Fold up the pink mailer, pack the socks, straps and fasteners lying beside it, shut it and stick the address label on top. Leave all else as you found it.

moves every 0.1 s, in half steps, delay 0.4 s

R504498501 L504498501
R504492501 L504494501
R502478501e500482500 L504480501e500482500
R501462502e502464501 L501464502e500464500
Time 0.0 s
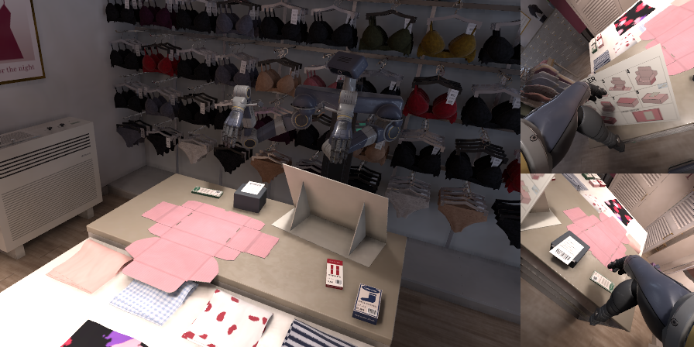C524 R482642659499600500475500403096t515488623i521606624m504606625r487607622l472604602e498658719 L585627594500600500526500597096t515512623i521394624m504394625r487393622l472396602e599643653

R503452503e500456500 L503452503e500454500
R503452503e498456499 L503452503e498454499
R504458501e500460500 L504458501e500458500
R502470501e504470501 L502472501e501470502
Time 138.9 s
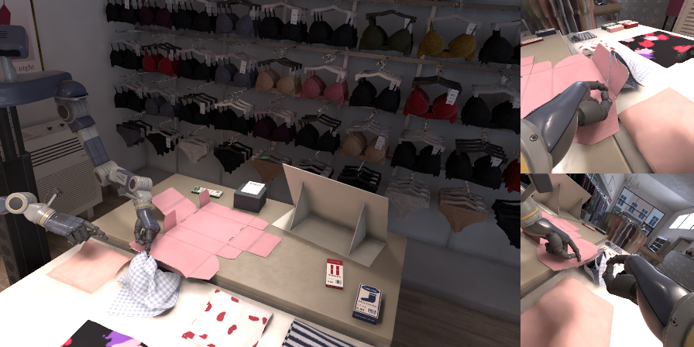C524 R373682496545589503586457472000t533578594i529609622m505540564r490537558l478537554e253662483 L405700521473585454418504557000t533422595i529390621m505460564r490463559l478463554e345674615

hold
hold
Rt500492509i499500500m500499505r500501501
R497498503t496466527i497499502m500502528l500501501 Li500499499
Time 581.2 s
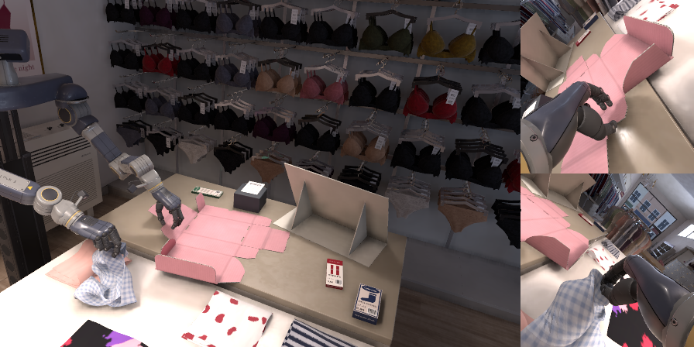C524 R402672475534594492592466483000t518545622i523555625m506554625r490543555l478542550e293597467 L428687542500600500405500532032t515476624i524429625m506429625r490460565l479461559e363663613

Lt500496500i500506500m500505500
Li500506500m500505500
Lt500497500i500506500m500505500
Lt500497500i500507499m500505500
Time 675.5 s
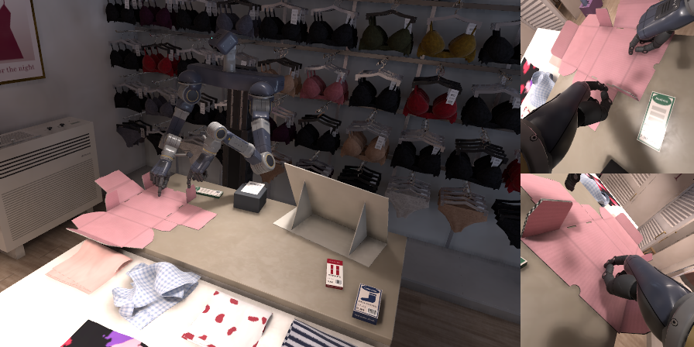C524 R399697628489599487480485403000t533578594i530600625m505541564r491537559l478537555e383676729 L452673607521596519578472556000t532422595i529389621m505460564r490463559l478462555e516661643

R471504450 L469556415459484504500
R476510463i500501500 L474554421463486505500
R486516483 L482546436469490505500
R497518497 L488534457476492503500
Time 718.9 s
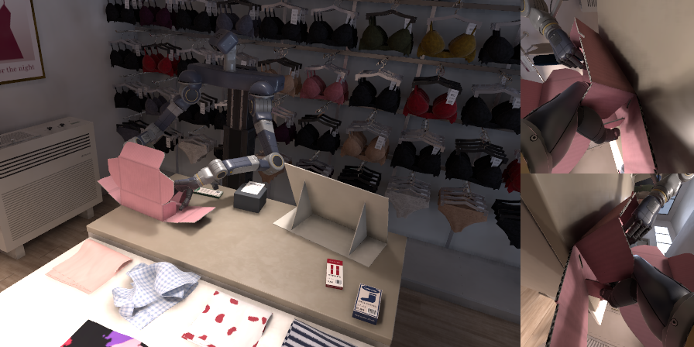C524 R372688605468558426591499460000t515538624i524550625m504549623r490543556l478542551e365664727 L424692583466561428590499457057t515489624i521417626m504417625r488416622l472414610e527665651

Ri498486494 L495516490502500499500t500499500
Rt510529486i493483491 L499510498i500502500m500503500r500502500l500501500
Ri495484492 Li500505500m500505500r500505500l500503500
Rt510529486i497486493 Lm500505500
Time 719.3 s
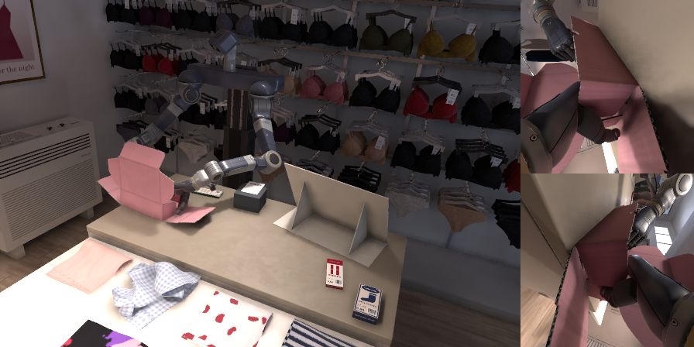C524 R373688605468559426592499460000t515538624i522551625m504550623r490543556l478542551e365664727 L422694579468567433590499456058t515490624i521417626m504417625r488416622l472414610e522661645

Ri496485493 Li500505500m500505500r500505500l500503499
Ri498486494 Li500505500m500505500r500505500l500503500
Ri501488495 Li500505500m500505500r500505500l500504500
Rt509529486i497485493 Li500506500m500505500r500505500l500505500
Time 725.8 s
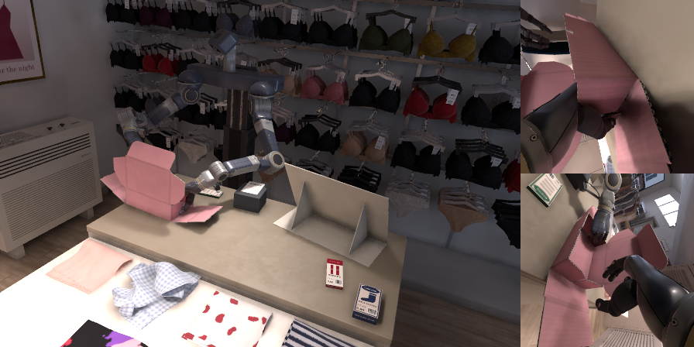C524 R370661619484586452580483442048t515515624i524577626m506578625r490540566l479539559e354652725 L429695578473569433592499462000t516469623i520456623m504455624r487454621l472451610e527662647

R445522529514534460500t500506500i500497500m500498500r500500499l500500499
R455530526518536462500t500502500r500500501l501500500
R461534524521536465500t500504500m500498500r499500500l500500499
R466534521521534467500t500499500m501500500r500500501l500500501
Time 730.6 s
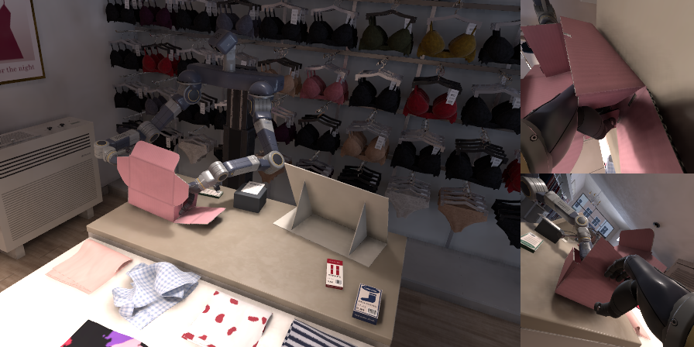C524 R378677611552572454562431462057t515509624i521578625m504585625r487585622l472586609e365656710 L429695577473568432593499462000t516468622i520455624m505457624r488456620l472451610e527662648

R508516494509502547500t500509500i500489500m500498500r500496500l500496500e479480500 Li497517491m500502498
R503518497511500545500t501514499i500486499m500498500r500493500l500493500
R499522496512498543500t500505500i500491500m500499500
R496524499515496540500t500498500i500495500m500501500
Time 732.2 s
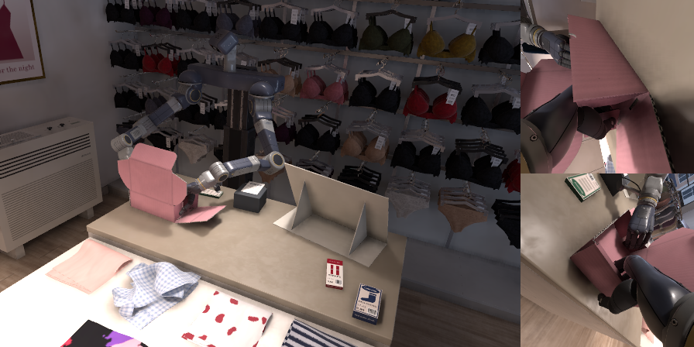C524 R382692605490596473595501468033t516527623i521574625m504576625r487570622l472572609e363646700 L430695578473568432593500462000t516468622i521456624m504456623r489457620l472451610e527663648

R491508503t501508498i500484497m500494499r500495500l500495500 Lt501478492m500503499
R495512503t500509497i499486497m500495499r500495500l500495500 Li498515492m499500501r500502499
R494516505t501511497i499485497m500495500
Rt501511497m500497500 Lt502478492m500504498
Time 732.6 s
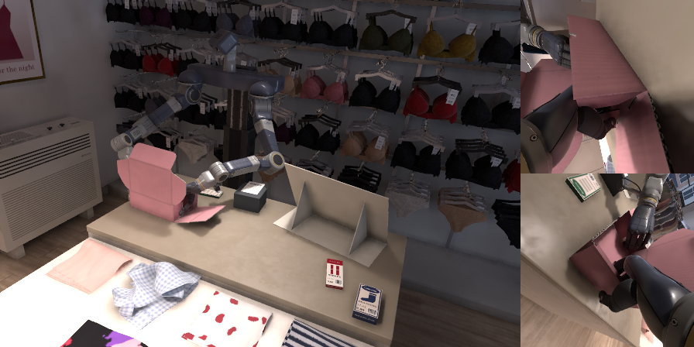C524 R382692605489596473595502468023t516533622i521569625m504573625r487568622l472570609e363646700 L429695578473568432593499462000t516469622i521457623m505456624r488456621l472451610e527663648

Rt502512496i500484496m500498500
Rt502513495
Rt502514495i500483495m500498499
Rt502515495
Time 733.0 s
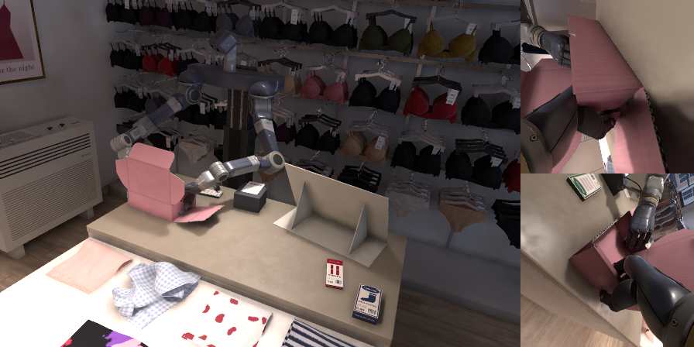C524 R381692606489596473595501468018t516534622i520567626m504566624r487563622l472565609e363647700 L429695578473568432593499462000t515468622i520456623m505455625r488455621l472451610e527663648

Rt502516494i500482495
R495512503501500502500
R495508503499500504500t502517493i500482494
R496504501494500505500e493500508
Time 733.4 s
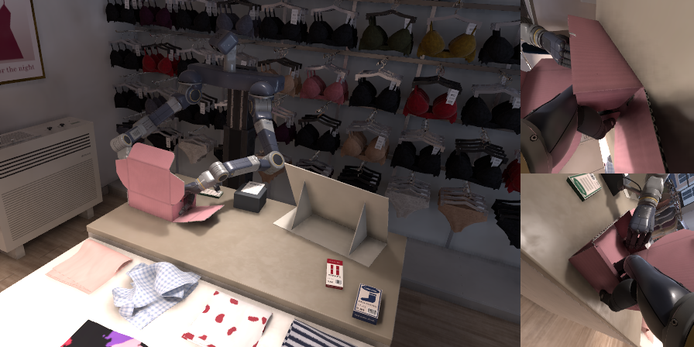C524 R381692606489596473595501468016t516535622i520567625m504565624r487563622l472565609e363647700 L429695578473568432593499462000t515468622i520456623m505455625r488455621l472451610e527663648

R498500501494500505500t502519493i499479494m500495499r500496500l501496500
hold
R498506501505500497500
R500508500507500496500t502518493i500484495m500497500r500497500l500497500
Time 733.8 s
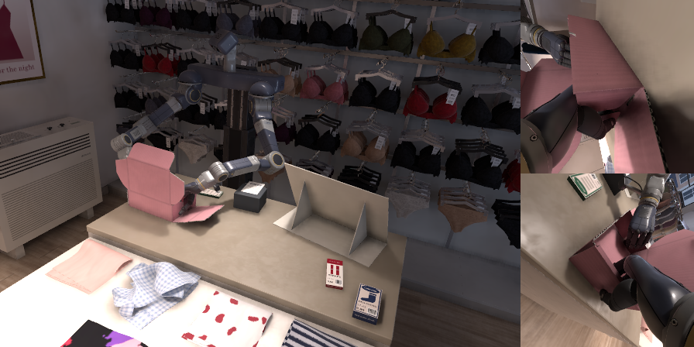C524 R381692606488595472595502468014t516536621i521565625m504564623r487563622l472565609e363647700 L429695578473568432593499462000t515468622i520456623m505455625r488455621l472451610e527663648

R502510499
R502512501t502518493i499483494m500497500r500497500l500497500 Lt503478492m500505497r501502498
Rt502519492i498483494
hold
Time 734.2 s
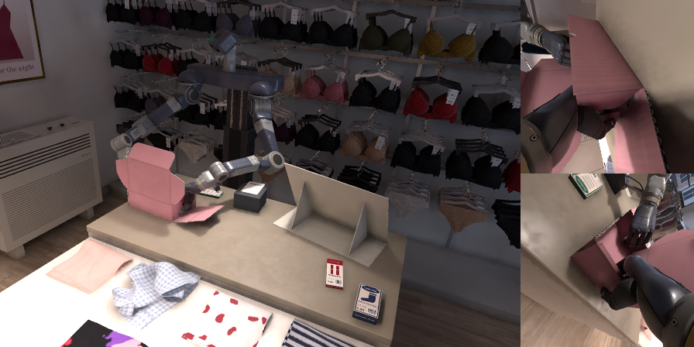C524 R380693606488595472595502468005t516540621i520560625m504560622r487559622l473561609e362646701 L429695578473568432593499462000t515468622i520456623m505455625r488456621l472451610e527663648

Li498515492m501506496
Rr500497498
Lt502488497i499508496m500504498r500501499
L501508502t500499500i500501500m499500500r500501500
Lt500501500i500499501m499498501r500499500l500498500
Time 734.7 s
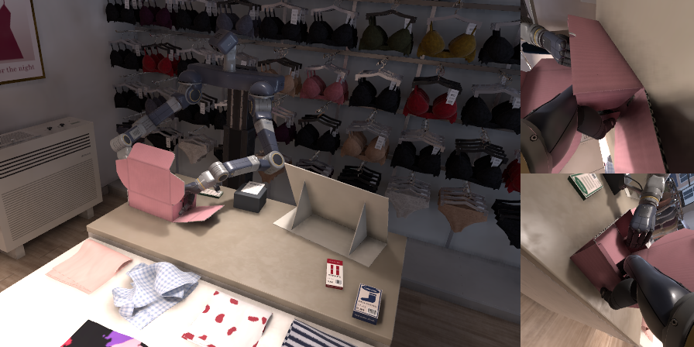C524 R380693606489596473595502468004t516540621i520559626m504558623r487556622l473557609e362646700 L429695578473568432593499462000t515469622i520456623m504456624r488455620l472451610e527663648

Lt500502500i500498501m499497500r500497500l500497500
Lt500503499i499496501m499496500l500496500
Lt500506500i500490501m499490501r500493500l500490501
Lt500516501i500475501m500479502r500477501l499479500
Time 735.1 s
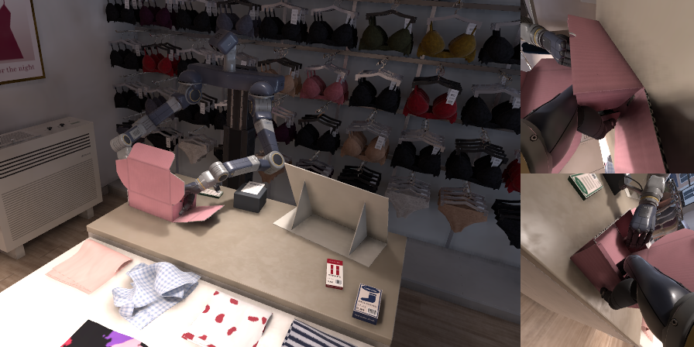C524 R381693606489596473595502468004t516540622i520559625m504558623r487555621l473557609e362646700 L429695578473568432593499462000t515470623i521456623m504455625r488455620l472451610e527663648

Lt500524501i500473501m500470502r500472502l500476500
Lt501522500i500483501m501479500l500486500
Lt501516499i500489500r500489500l501490499
Lt502509499r499496500
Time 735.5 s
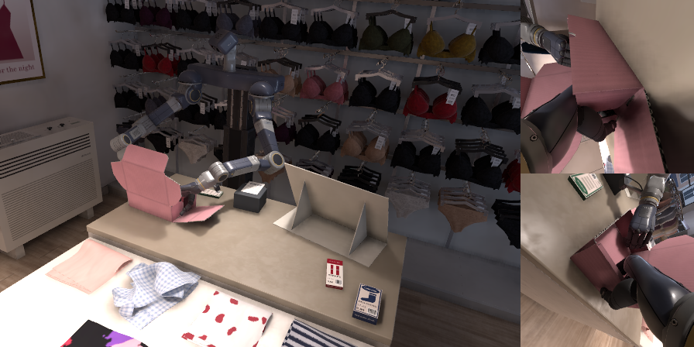C524 R381693606489596473595502468004t516540622i520559625m504558623r487555621l473557609e362646700 L429695578473568432593499462012t515475623i521450625m503447625r488449620l472443610e527663648

Lt500504499m500500499
Lt500501500
Lt502498501
Lt503496501
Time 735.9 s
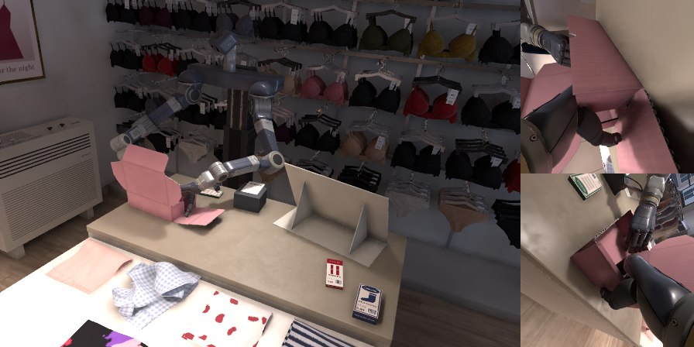C524 R381693606489596473595502468004t516540622i520559625m504558623r487555621l473557609e362646700 L429695578473568432592499462061t515499623i521425626m504422626r488423622l472422610e527663648

Lt503495501
Rm500498499r501499500 Lt502494500
Lt502494500
Lt501495500
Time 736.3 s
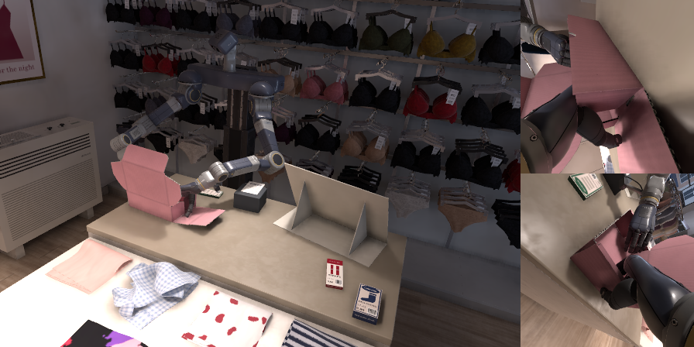C524 R381693606489596473595502468004t516540622i520559625m504558623r487555621l473557609e362646700 L429695578473568432593499462063t515500624i521423625m504423625r487422622l472420609e527663648

Lt501496500
hold
Lt500497501
hold
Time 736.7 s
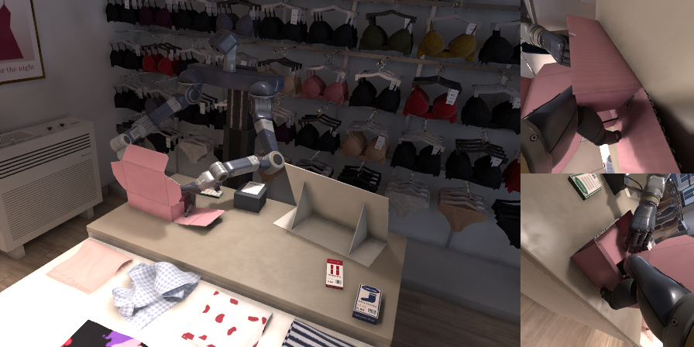C524 R381693606489596473595502468004t516540622i520559625m504558623r488556622l473557609e362646700 L429695578473568432593499462057t516494624i521423625m504423625r487422622l472420609e527663648

Lt499499501
Lt499500500
hold
Lt500501500
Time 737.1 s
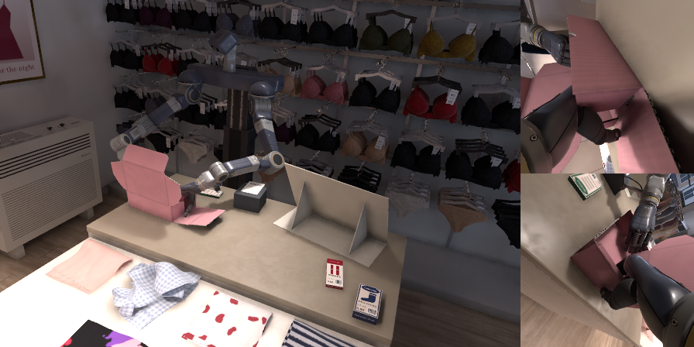C524 R381693606489596473595502468004t516540622i520559625m504558623r488556622l473557609e362646700 L429695578473568432593499462053t516491624i521423625m504423625r487422622l472420609e527663648

Lt500501500
hold
Lt500501500
Lt500502500
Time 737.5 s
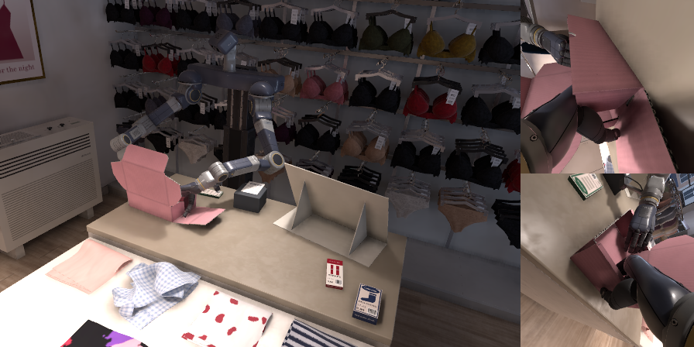C524 R381693606489596473595502468004t516540622i520559625m504558623r488556622l473557609e362646700 L429695578473568432593499462053t515490625i521423625m504423625r487422622l472420609e527663648

hold
hold
hold
Lt501501499
hold
Rt502518492i500482493m500497498r500499500
hold
hold
hold
Lt501501501
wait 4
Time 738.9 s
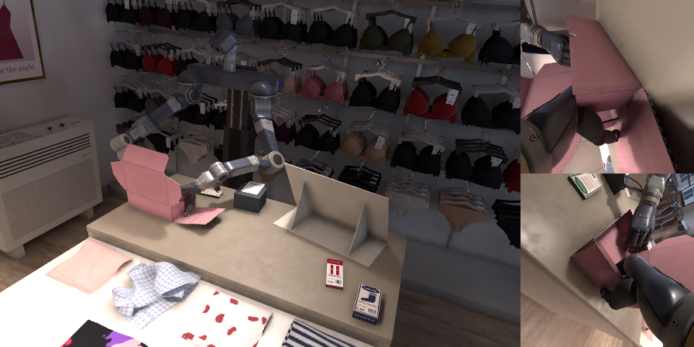C524 R381693606489596473595502468004t516539622i521559626m504558622r488555622l473557609e362646700 L429695578473568432593499462055t515492624i521423625m504423625r487422622l472420609e527663648

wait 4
Lt501500500
hold
L501504502
L502498507
L507484517
R500512500502500501500 L512470529
L513462531
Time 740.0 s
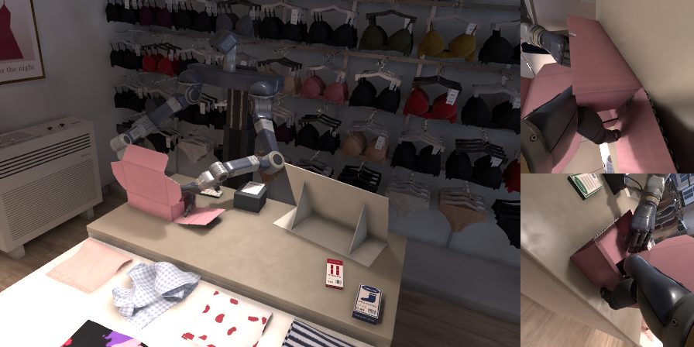C524 R381693606489596473595502468004t516539621i521559626m504558622r488555622l473557609e362646700 L429695578473568432593499462055t515492625i521423625m504423625r487422622l472420609e527663648

L513456531502500501500t499496500m500499500r500498500l500499500
L513444527506502500500t500490500i500503500m500501500
L517428513516502496500i500502500m500501500l500498500
L523412499529502494500t500497500i500498500m500498500r500497500l500497500e511440443
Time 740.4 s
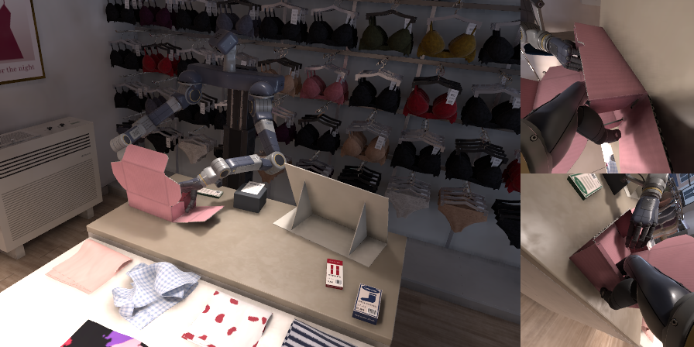C524 R381693606489596473595502468004t516539622i521559626m504558622r488555622l473557609e362646700 L431691582472568432592499462055t516492625i521423625m504423625r487422622l472420609e529664650

L536412486538496499500t499504500i500493500m500494500r500496500l500496500e511436445
L558434474541486508500t499507500i500492500m500493500r500496500l500496500e516458474
L578460465543476515500t500504500i500496500m500497500r500499500l500499500e525484499
L591478463545470518500t500501500e529500513
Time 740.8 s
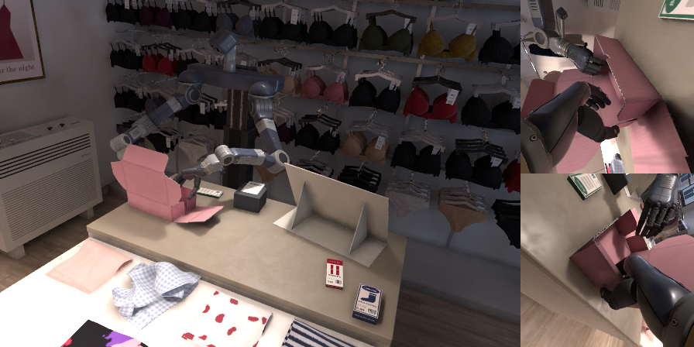C524 R381693606489596473595502468004t516539622i521559626m504558622r488555622l473557609e362646700 L435677587473574438592502461045t516484625i521424625m504423625r487420622l472418609e532661648

L593488461542466519500t500496500i500502500r500502500l500502500e530504519
L594492460540466519500t500491499i500504500m500502500e526502518
L587498462540466519500t500499500i500501500m500501500r500502500l500502500e521498513
L576502464540464514500t500495500i500504500m500503500
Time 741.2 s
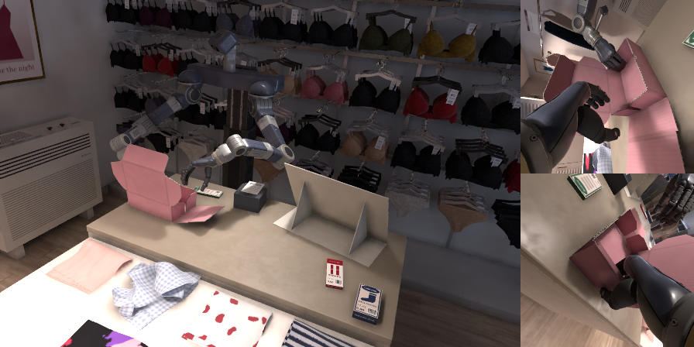C524 R381693606489596473595502468004t516539622i521558625m504558622r488555622l473557609e362646700 L449665582472588461595519476058t515489625i521417625m504417625r487417622l472414609e537652642

L559510470539462508500t500502500i500501500r500502500l500502500
L538520478539460503500
L526526485537460501500t500502500m500501500
L520526489538460499500m500501500
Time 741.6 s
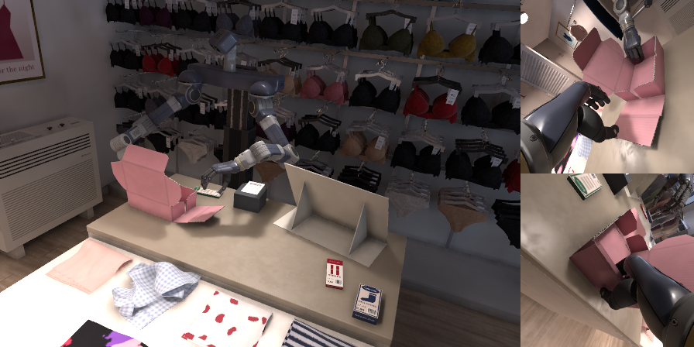C524 R381693606489596473595502468004t516539622i521558625m504558622r488555622l473557609e362646700 L468664574467592481593536510051t515484624i521420625m504418625r487419622l472417609e543653646

L522526490538460499500t500498500i500501500r500501500l500501500
L525528487538460499500t500493500i500504500m500501500e509494498
L522528488534462498500t500498500i500501500r500501500l500501500e509492497
L517522491530468499500t500501500m500501500e503492497
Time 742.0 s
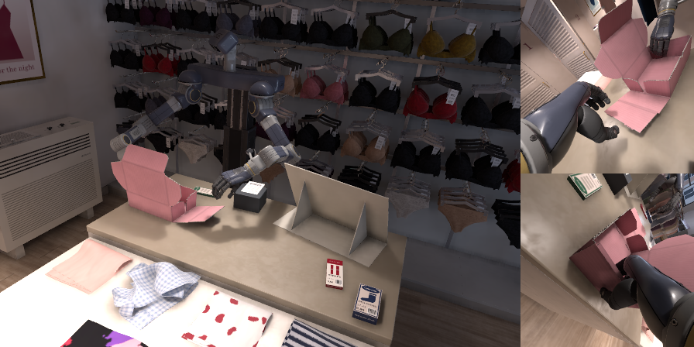C524 R381693605489596473595502468004t516539622i521558625m504558622r488555622l473557609e362646700 L477668570466594499583530547050t515485624i521421625m504420625r487420622l472418609e545652648

L511514493521476500500
Lt500502500
L499502502
hold
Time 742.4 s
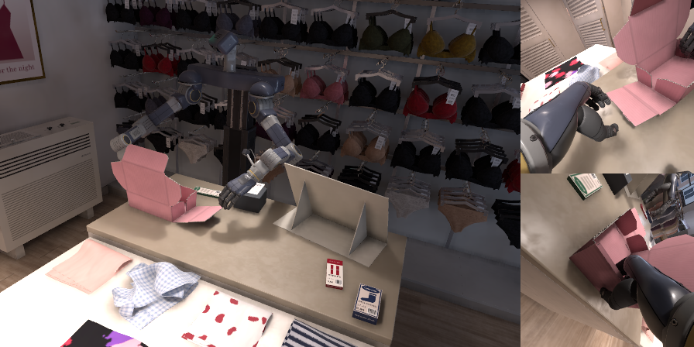C524 R381693605489596473595502468004t516539622i521558625m504557622r488555622l473557609e362646700 L482674569465592515565513575044t515481624i521423625m504422625r487421622l472419609e547652648

hold
hold
hold
L496500499
Rt502518493m501498499r499500500
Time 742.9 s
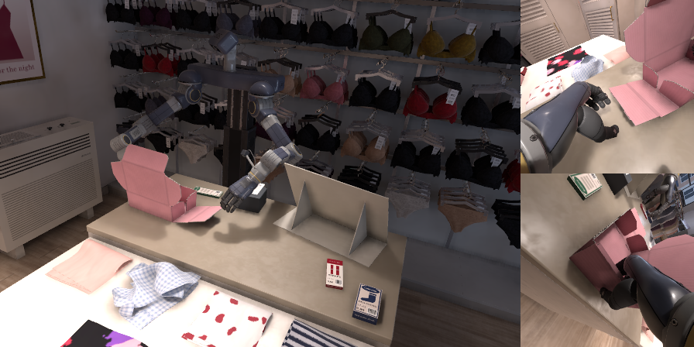C524 R381693605489596473595502468004t516539622i521558625m504557622r488555622l473557609e362646700 L483675568463591518560508580047t515484624i521422625m504422625r487421622l472419609e547651648

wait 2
Rr501498499 L496522501
L494546498502500501500
L490558497
L488556498501500502500
L475544507
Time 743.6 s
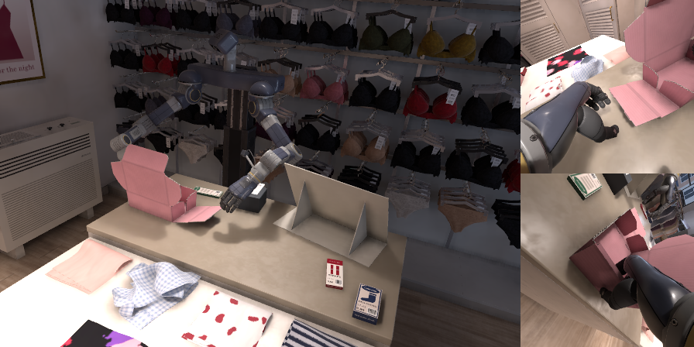C524 R381693605489596473595502468004t517539622i521558625m505558622r487555622l473557609e362646700 L483676568463591518560508580047t515484624i521422625m504422625r487421622l472419609e546651647

L464528516499500504500t500501500m500499500e489516507
L463506520491508508500
L471486518481516513500t500502500i500499500r500499500l500499500
L478480516474522515500m500499500
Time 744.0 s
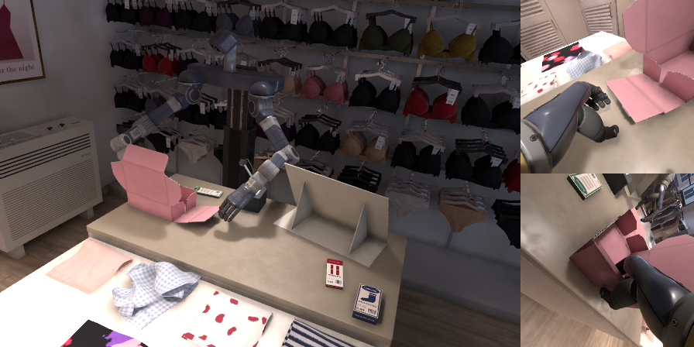C524 R381693605489596473595502468004t517539622i521558625m505557622r488555621l473557609e362646700 L481687567462591519560508580047t515484624i521422625m504422625r487421622l472419609e543655649

L483478514470528516500t500502500i500498500m500499500r500498500l500498500
L484476510473534513500i500498500m500499500
L483476507476536509500t500502500i500497500m500498500r500498500l500498500
L480474504477538508500
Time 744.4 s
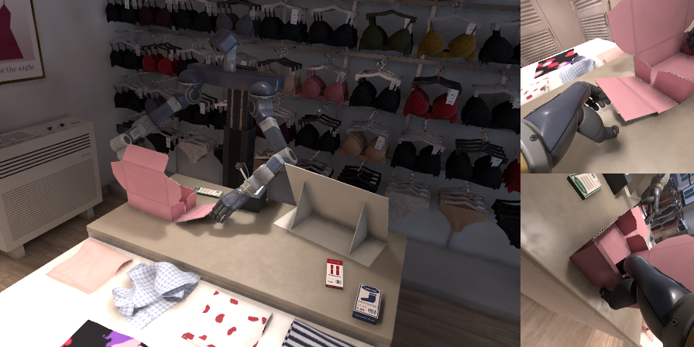C524 R381693605489596473595502468004t517539622i521558625m505557622r488555621l473557609e362646700 L473689571458589516564517575048t515485624i521422625m504421625r487421622l472419609e541659652

L479474506479538506500t500502500i501497500m500498500r500498500l500498500
L474476509479536508500
L467478513478536510500t500502500i501497500m500498500r500498500
L459478517478538512500l501499500
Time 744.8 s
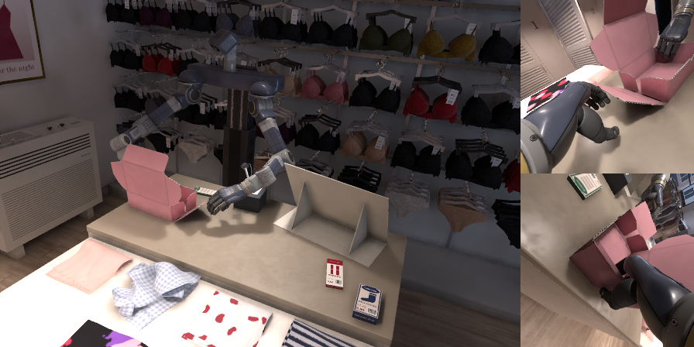C524 R381693605489596473595502468004t517539622i521558625m505557622r488555621l473557609e363646700 L470684573452588508577537553052t515487624i521419625m504420625r487419622l472417609e539661652

L453478517479536514500t500502500i500497500m500498500r500498500l501498500e474480469
L448484520480536517500
L446490519482534518500t501502500m500498500l500499500
L444500520486530519500r500499500
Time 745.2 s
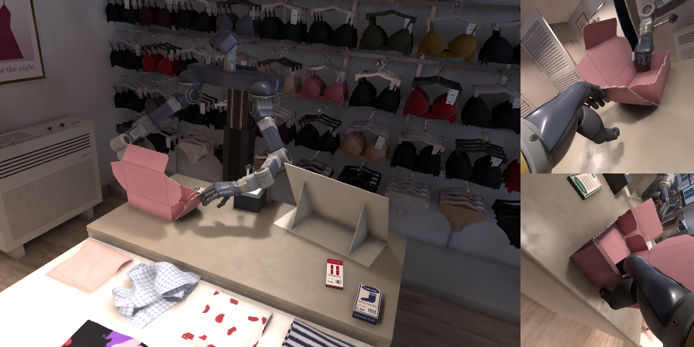C524 R381693605489596473595502468004t517539622i521558625m505557622r488555621l473557609e362646700 L464679574449586507585548523056t515488624i521417625m504418625r487417622l472415609e535657646

L442508524488526519500i500498499l500499500
Ri499482492m500499500r500498499 L446514525490520518500t500501500
L448516526493516515500t500499500i500499500r500501500l500502500
L448520526489508503500t500494500i500502501m500502500l500502500
